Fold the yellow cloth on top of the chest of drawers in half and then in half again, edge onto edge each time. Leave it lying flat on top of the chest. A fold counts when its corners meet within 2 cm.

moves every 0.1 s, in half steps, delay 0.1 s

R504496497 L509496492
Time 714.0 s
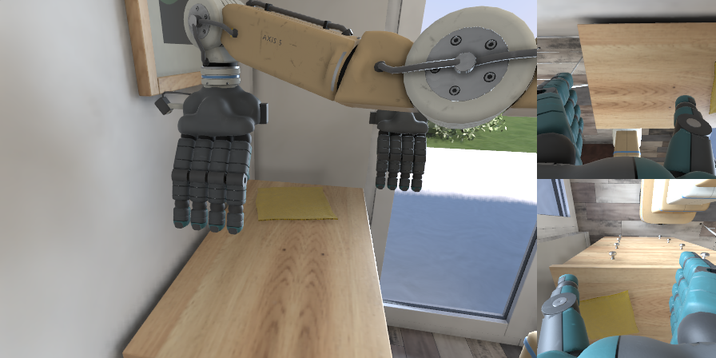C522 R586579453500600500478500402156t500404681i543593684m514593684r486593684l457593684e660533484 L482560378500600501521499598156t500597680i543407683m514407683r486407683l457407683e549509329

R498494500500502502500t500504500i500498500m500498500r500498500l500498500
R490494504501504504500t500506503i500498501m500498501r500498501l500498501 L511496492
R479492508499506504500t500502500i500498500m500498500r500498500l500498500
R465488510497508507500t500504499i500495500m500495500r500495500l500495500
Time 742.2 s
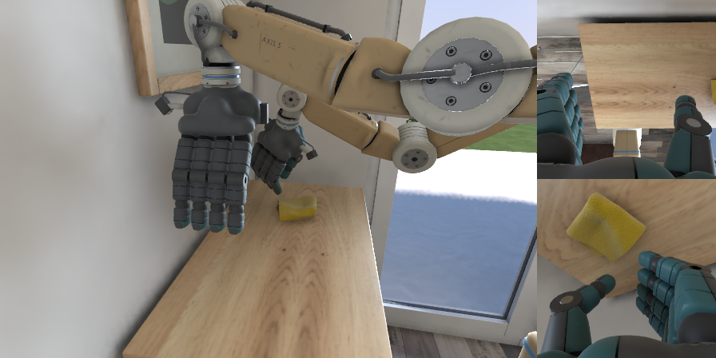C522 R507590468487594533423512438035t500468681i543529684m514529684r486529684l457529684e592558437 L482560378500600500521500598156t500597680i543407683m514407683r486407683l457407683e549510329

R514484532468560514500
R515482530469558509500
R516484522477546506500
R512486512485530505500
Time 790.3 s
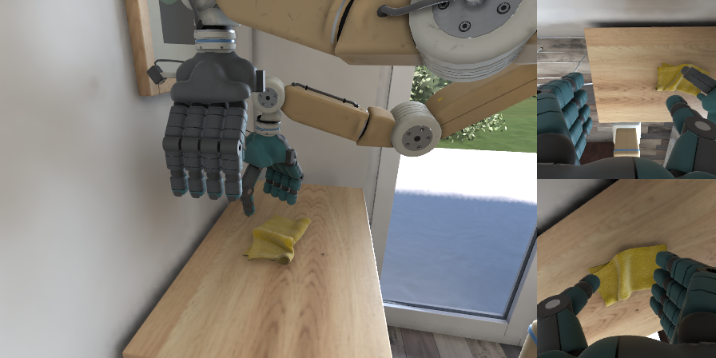C522 R498595434498600509570495572090t500441680i543557684m514557684r486557684l457557684e582543422 L481548378500600501521499598128t500580681i543426684m514426684r486426684l457426684e549496329

R504548467505510495500t500497500i500502500m500502500r500502500l500502500 Lt500490500i500505500m500505500r500505500l500505500
R508548478503506495500t500492500i500507500m500507500r500507500l500507500 Lt500490500i500504500m500504500r500504500l500504500
R508544488t500497500i500502500m500502500r500502500l500502500 Lt500491500i500504500m500504500r500504500l500504500
R507538495t500492500i500507500m500507500r500507500l500507500 Lt500497500i500504500m500504500r500504500l500504500
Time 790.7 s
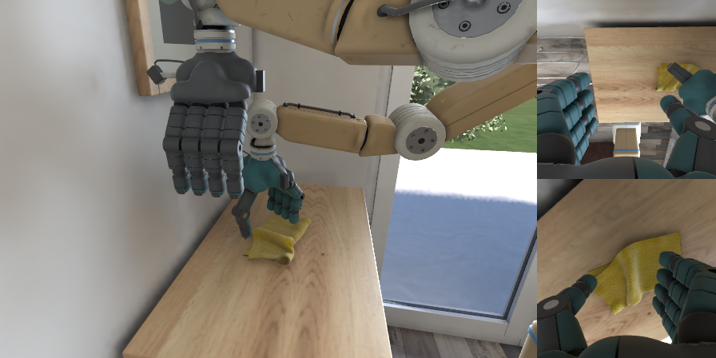C522 R499606428503599512574489566100t500436681i543562684m514562684r486562684l457562684e580542415 L480548378500600501521499598110t500569681i543433684m514433684r486433684l457433684e549496329

R506530499t500497500i500503500m500503500r500503500l500503500 Lt500497500i500504500m500504500r500504500l500504500
R504518499t500492500i500508500m500508500r500508500l500508500 Lt500497500i500501500m500501500r500501500l500501500
R504510499t500492500i500507500m500507500r500507500l500507500 Lt500489500i500504500m500504500r500504500l500504500
R504500497 Lt500501500i500499500m500499500r500499500l500499500
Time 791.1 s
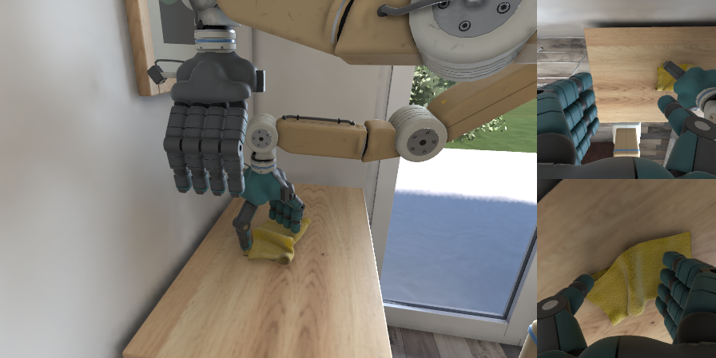C522 R499613428503599512574490566112t500430681i543568684m514568684r486568684l457568684e581543414 L481548378500600501521499598103t500566681i543437684m514437684r486437684l457437684e549496329

Lt500493500i500504500m500504500r500504500l500504500
Lt500502500i500501500m500501500r500501500l500501500
hold
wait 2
R512500498498500502500
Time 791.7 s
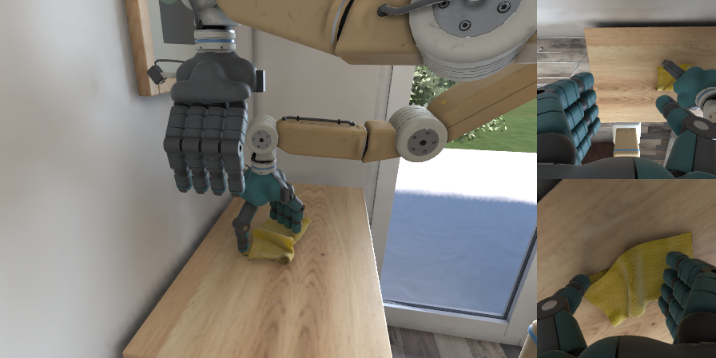C522 R499613428503599512574490566120t500425681i543572684m514572684r486572684l457572684e581543414 L481548378500600501521499598098t500563681i543439684m514439684r486439684l457439684e549496329

R516506497
R514510500498500502500
R508508497498500502500
R506506497498500502500
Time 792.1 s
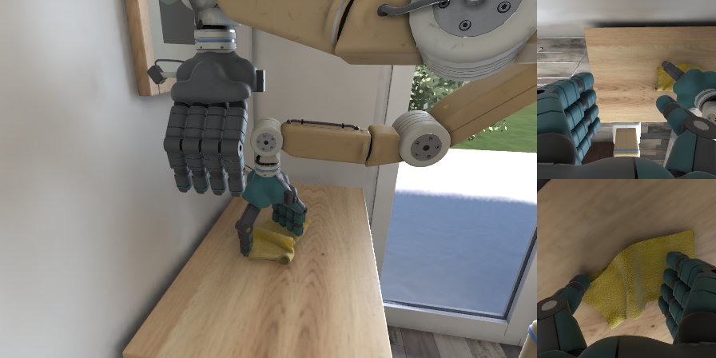C522 R500615428501599511574492566121t500425681i543572684m514572684r486572684l457572684e583546414 L481548378500600501521499598099t500564681i543439684m514439684r486439684l457439684e549496329

R506504497t500496500i500504500m500504500r500504500l500504500
R506502499
R508502501500500500500t500495499l500505499
R511502502t500493499i500504499m500504499r500504499l500507499
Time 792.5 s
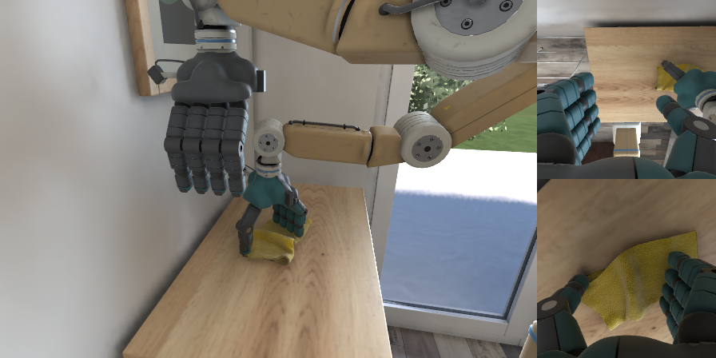C522 R500616428499600510574494567126t500423681i543575684m514575684r486575684l457575684e584547415 L481548378500600501521499598099t500564681i543439684m514439684r486439684l457439684e549495329

R513502502t500493499
R511500502t500490499i500505500m500505500r500505500l500510499
R511500502t500493499i500502500m500502500r500502500l500507499
R511500502t500490499i500505500m500505500r500505500l500511499
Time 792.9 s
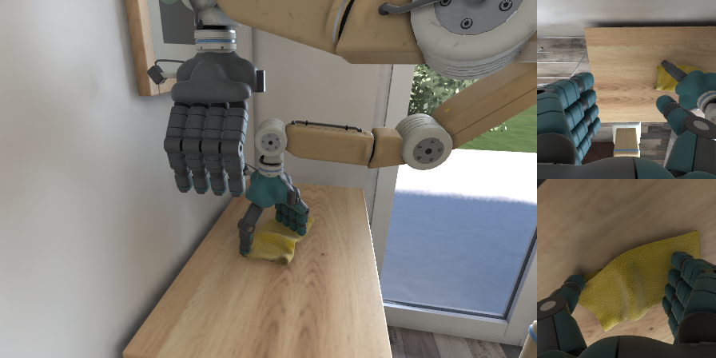C522 R502616430499600509574494567139t500416680i543580683m514580683r486580683l457580683e586549416 L481548378500600501521499598099t500564681i543439684m514439684r486439684l457439684e549495329

R510500500t500494499i500502500m500502500r500502500l500508499
R510500500500498500500t500491499i500506500m500506500r500506500l500513498
R513500502t500495500i500502500m500502500r500502500l500509499
R513500502t500492500i500505501m500505501r500505501l500513499
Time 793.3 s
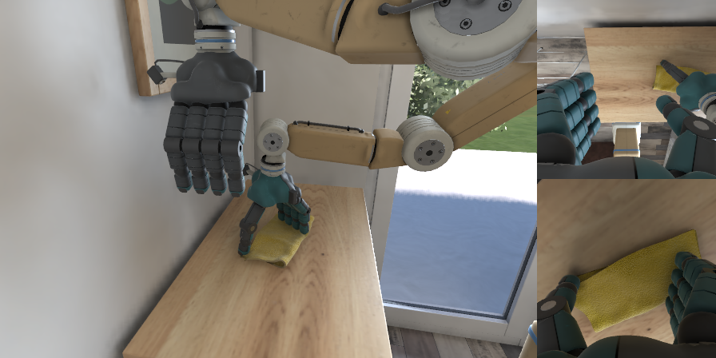C522 R503616431499600509574495567154t500407679i543587683m514587683r486587683l457587683e587550417 L481548378500600501521499598099t500564681i543439684m514439684r486439684l457439684e549495329

R510500500t500496501i500501501m500501501r500501501l500510499
R510500500t500495499i500504501m500504501r500504501l500513498
R508500501i500502500m500502500r500502500l500512497
Rr500502500
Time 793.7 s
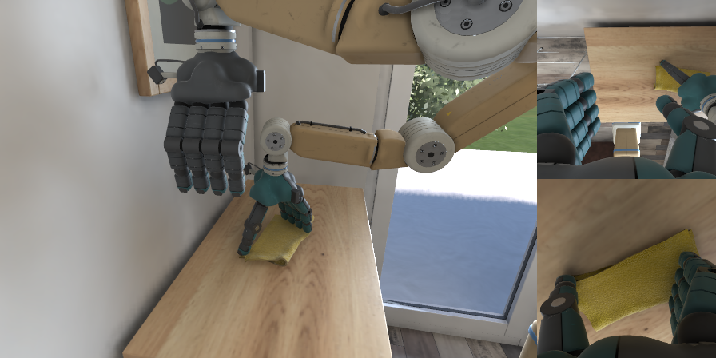C522 R504616431498600509574495567156t500401679i543593683m514593683r486593683l457593683e588551417 L481548378500600501521499598099t500564681i543439684m514439684r486439684l457439684e549495329

R506498499t500499500r500499500
R506490497t500501500
R506480497t500505502i500496500m500496500r500496500l500501499
R504456501t500508504i500497501m500497501r500497501l500498501
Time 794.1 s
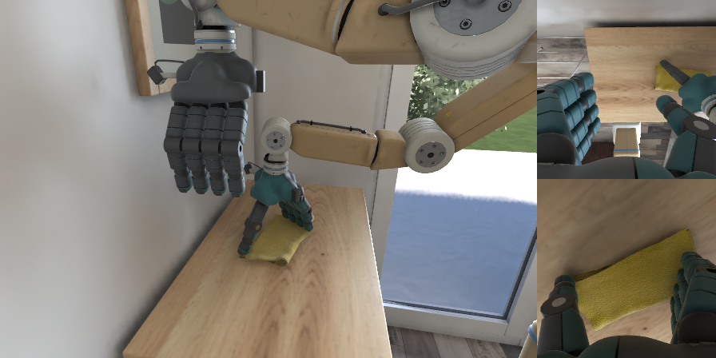C522 R504615432499600509574495567156t500400679i543595683m514595683r486595683l457595683e588551418 L481548378500600501521499598099t500564681i543439684m514439684r486439684l457439684e549495329

R502434514500496502500t500516507i500493503m500493503r500493503l500493503
R502418546497478505500t500524508i500490503m500490503r500490503l500490503
R505416578495460505500t500522507i500491503m500491503r500491503l500491503
R512416602495446507500t500496496i500500498m500500498r500500498l500500498
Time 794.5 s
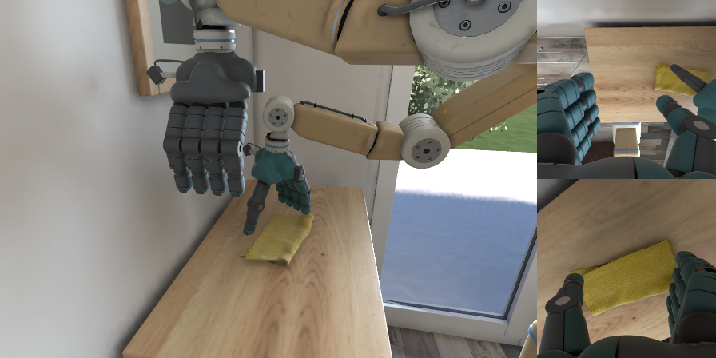C522 R504601439496600508566497575144t500417686i543586686m514586686r486586686l457586686e589550422 L481548377500600501521499598099t500564681i543439684m514439684r486439684l457439684e549496329

R518422606495438507500t500494494i500499497m500499497r500499497l500499497
R525424607495432507500t500496493i500495497m500495497r500495497l500495497
R527428595497436507500t500495497i500502499m500502499r500502499l500502499
R524440571499450506500t500507501i500497501m500497501r500497501l500497501
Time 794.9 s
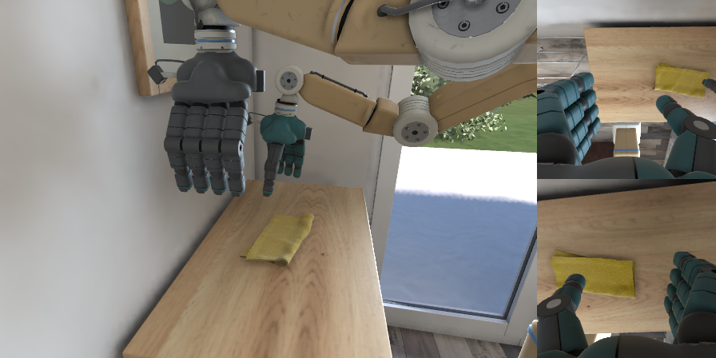C522 R507586462489599500525503597139t500417682i543582684m514582684r486582684l457582684e593543443 L481548378500600501521499598099t500564681i543439684m514439684r486439684l457439684e549496329

R518458544501468504500t500501499i500496500m500496500r500496500l500496500
R509478519500486502500i500496500m500496500r500496500l500496500
Rt500500498i500497499m500497499r500497499l500497499
Rt500502499i500496500m500496500r500496500l500496500
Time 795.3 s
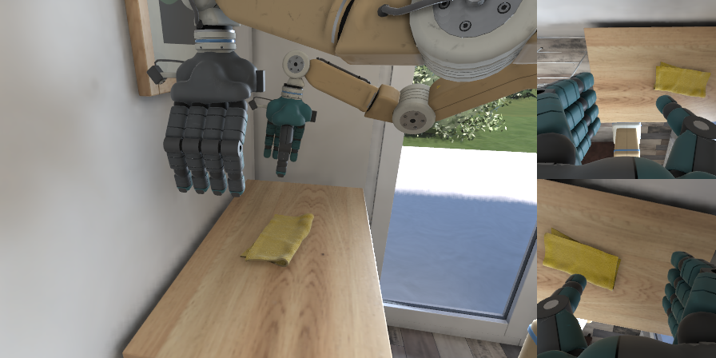C522 R510579471486599496504504600135t500418681i543579684m514579684r486579684l457579684e597537453 L480548378500600501521499598099t500564681i543439684m514439684r486439684l457439684e549496329

Rt500503500i500496500m500496500r500496500l500496500
Rt500508502
R503498493t500517502i500494501m500494501r500494501l500494501
R492504477504504501500t500502500i500499500m500499500r500499500l500499500
